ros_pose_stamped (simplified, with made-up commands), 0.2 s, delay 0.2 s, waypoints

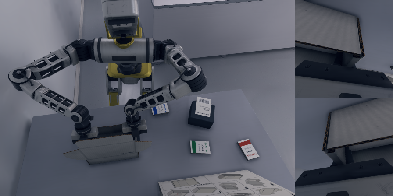R 494 -161 26, 46 7 -89, -15 99 0, 10. L 458 61 25, 45 7 -89, -15 99 0, 10. Base. Camera 787 102 887, -57 2 -82, 1 100 1
right_pose: {position: {x: 0.4940, y: -0.1610, z: 0.0265}, orientation: {x: -0.074, y: 0.968, z: 0.018, w: 0.239}}
right_gripper: {position: 0.0095}
left_pose: {position: {x: 0.4580, y: 0.0611, z: 0.0251}, orientation: {x: -0.076, y: 0.969, z: 0.018, w: 0.236}}
left_gripper: {position: 0.0098}
base: {forward: 0.0000, left: 0.0000, turn_left: 0.000}

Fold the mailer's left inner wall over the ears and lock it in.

right_pose: {position: {x: 0.4939, y: -0.1598, z: 0.0248}, orientation: {x: -0.077, y: 0.968, z: 0.019, w: 0.239}}
right_gripper: {position: 0.0330}
left_pose: {position: {x: 0.4602, y: 0.0616, z: 0.0242}, orientation: {x: -0.077, y: 0.968, z: 0.016, w: 0.240}}
left_gripper: {position: 0.0343}
